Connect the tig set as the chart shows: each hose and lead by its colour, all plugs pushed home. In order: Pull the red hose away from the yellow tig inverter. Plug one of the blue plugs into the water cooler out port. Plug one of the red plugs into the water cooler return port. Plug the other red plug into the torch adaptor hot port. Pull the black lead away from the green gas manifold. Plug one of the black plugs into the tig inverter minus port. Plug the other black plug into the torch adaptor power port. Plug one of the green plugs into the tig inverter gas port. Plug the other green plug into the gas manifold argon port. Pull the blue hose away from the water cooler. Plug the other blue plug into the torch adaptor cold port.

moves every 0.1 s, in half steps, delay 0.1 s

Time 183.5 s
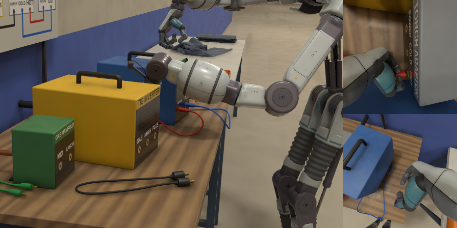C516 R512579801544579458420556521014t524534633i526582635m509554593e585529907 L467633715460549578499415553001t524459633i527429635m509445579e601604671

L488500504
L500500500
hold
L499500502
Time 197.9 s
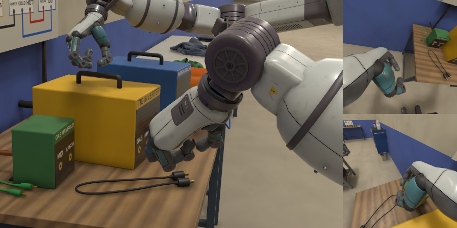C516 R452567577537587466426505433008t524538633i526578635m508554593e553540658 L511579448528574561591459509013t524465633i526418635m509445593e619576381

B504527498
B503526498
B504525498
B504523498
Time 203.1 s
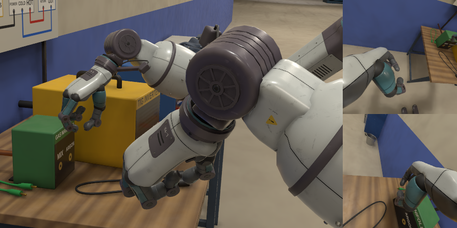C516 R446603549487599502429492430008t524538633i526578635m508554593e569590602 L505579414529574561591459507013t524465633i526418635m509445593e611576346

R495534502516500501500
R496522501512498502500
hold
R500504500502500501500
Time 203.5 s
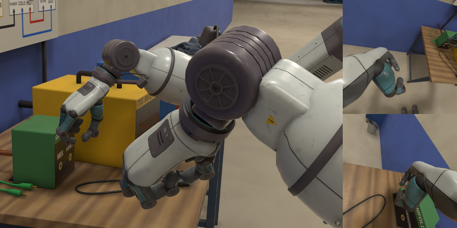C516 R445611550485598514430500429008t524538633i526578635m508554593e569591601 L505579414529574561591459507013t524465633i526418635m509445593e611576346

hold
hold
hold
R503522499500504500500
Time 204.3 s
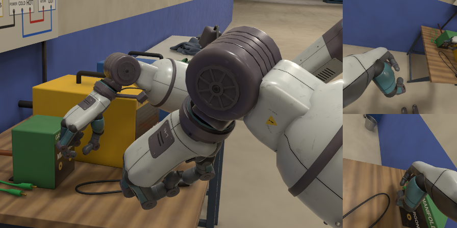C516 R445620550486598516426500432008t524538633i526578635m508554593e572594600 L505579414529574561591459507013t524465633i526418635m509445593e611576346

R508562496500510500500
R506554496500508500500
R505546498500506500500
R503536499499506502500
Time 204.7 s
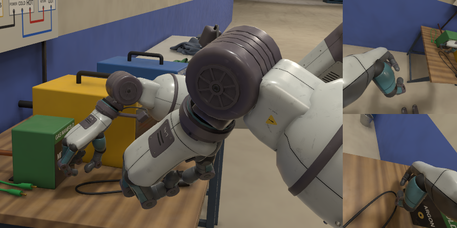C516 R447633549488598516422501437008t524538633i526578635m508554593e576598597 L505579414529574561591459507013t524465633i526418635m509445593e611576346

R502528501
R502526501500502500500
R502524501502502501500
R500524500
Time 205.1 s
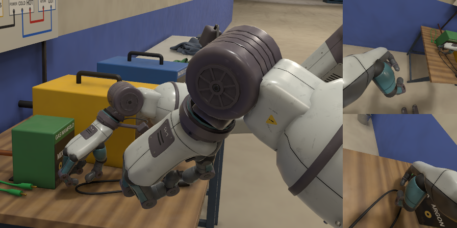C516 R447638549488598516421500439008t524538633i526578635m508554593e578600596 L505579414529574561591459507013t524465633i526418635m509445593e611576346

R500522500
R500514500
hold
hold
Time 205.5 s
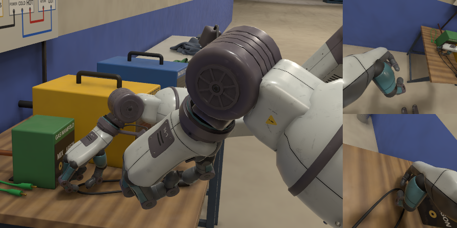C516 R447643549488598517420500440008t524538633i526578635m508554593e579601595 L505579414529574561591459507013t524465633i526418635m509445593e611576346

hold
R500502500
R500506500
R500510500
R500512500
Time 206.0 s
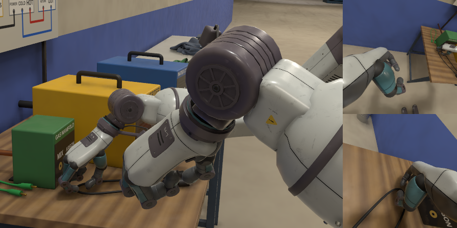C516 R447643549488598517420500440008t524538633i526578635m508554593e579601595 L505579414529574561591459507013t524465633i526418635m509445593e611576346

R498510499
R499510497
R500510500
R502512501498500499500
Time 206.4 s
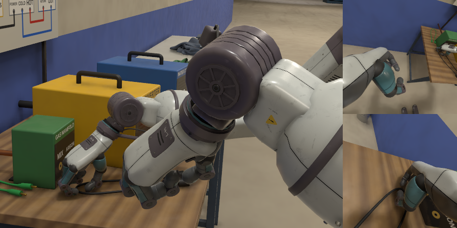C516 R447645549487598517420500440008t524538633i526578635m508554593e579602595 L505579414529574561591459507013t524465633i526418635m509445593e611576346

R500500500500500500500
hold
R500500500
hold
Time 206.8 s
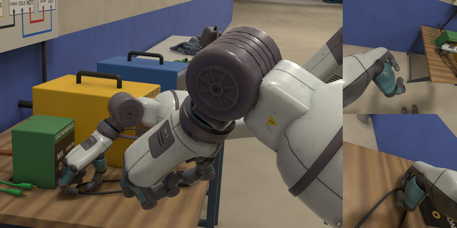C516 R447645549487598517420500440008t524538633i526578635m508554593e579602595 L505579415529574561591459507013t524465633i526418635m509445593e611576346

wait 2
Rt500505500i500497501
R500500500t500507500i501495500
hold
Ri501495500
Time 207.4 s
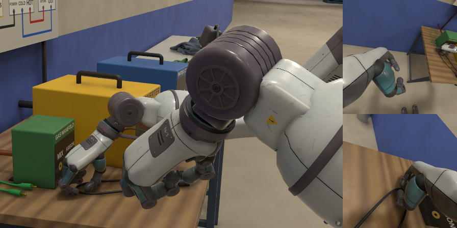C516 R447645549487598517420500440003t524542633i526576636m508554593e579602595 L505579414529574561591459507013t524465633i526418635m509445593e611576346

Rt500502500i500495500
Rt500502500i500495500
Rt500503500i500495500
R500500500498500499500t500504500i501495500
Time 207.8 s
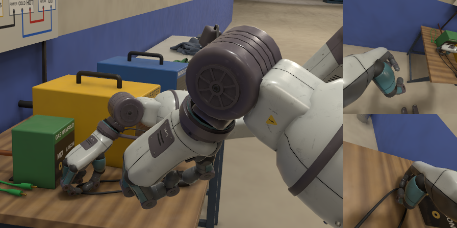C516 R447645549487598517420500440000t524545633i527570635m508554593e579602595 L505579414529574561591459507013t524465633i526418635m509445593e611576346

R500502500t500504500i501495500
Rt500505499i501495499
Rt500502499i500498499
Rt500505497i501495497m500500498
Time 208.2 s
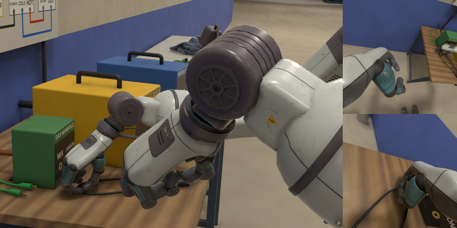C516 R447645549487598516420500440000t525548635i528567637m508554593e579601595 L505579414529574561591459507013t524465633i526418635m509445593e611576346

Rt500507496i501492496m500499496
Rt501508496i502491496
Rm500500496
R500500500t501509495i502491495m500500496
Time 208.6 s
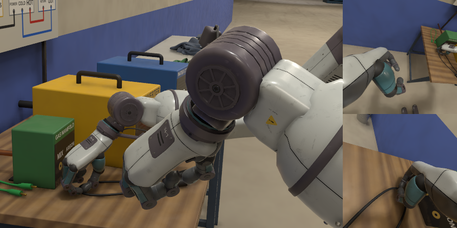C516 R447645549487598516420500440000t525548634i528567636m508554589e579602595 L505579414529574561591459507013t524465633i526418635m509445593e611576346

R500492500t501514492i502486492m500500496
R502482501t502521487i503480487m500500496
R500472500m500500496
R500468500t503522486i505480486m500500496
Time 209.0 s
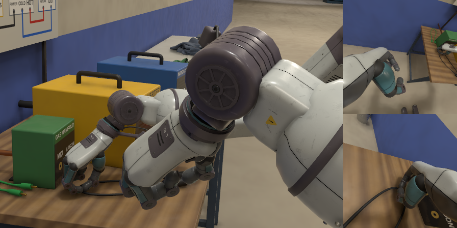C516 R447643549488598516420500440000t525548634i527566636m508554584e579601595 L505579415529574561591459507013t524465633i526418635m509445593e611576346

R500468500m500501497
R500468500m500501498
R500478500m500501498
Rm500501498
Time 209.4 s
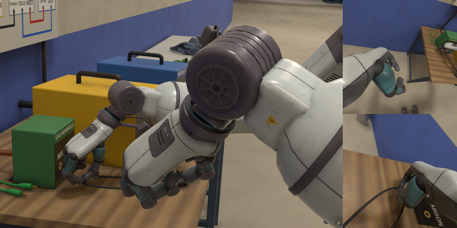C516 R447636549487598516420500439000t525548635i528566636m508555580e578600596 L505579414529574561591459507013t524465633i526418635m509445593e611576346

hold
hold
hold
R500500500
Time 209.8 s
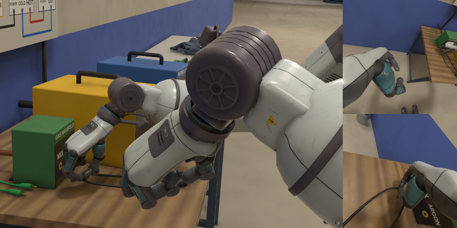C516 R447635549487598516420500440000t525548635i528566636m508556578e577600597 L505579414529574561591459507013t524465633i526418635m509445593e611576346

R500490500
R502468501
R506442502500502500500
R509424503499502497500
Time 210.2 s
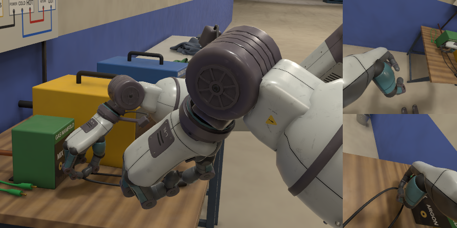C516 R447632549487598516420500440000t525548635i528566636m508556578e577599597 L505579414529574561591459507013t524465633i526418635m509445593e611576346

R511414506499502497500
R513408506497504497500
R518408508497504497500
R522408510495504496500
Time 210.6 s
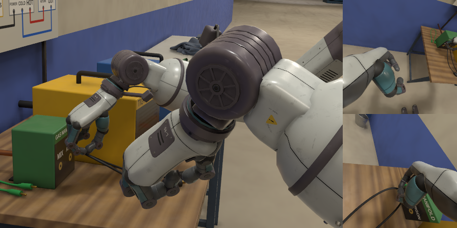C516 R450615550488598515419500441000t525548634i528566636m508556578e574595601 L505579414529574561591459507013t524465633i526418635m509445593e611576346

R527410513496506494500
R531412515494508494500
R536416519494508494500
R540418520494508494500
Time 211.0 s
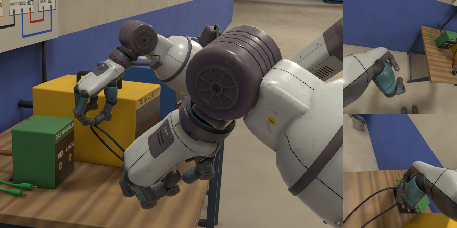C516 R455596552491599512417500445000t524548634i528566636m508556578e572591605 L505579414529574561591459507013t524465633i526418635m509445593e611576346

R541420522494508494500e497486516
R545422524492508493500
R549426525492510493500
R552428526491510495500
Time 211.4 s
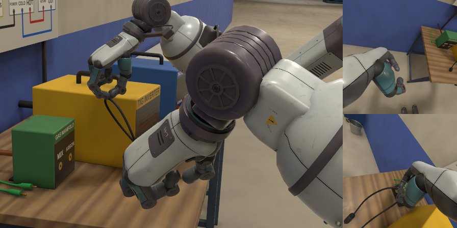C516 R464580557495600508414500450000t524548634i528566636m508556578e572588609 L505579414529574561591459507013t524465633i526418635m509445593e611576346

R554430529489510494500
R557432532490510492500
R558436535490510492500e510478533
R559444539490512492500e525464562
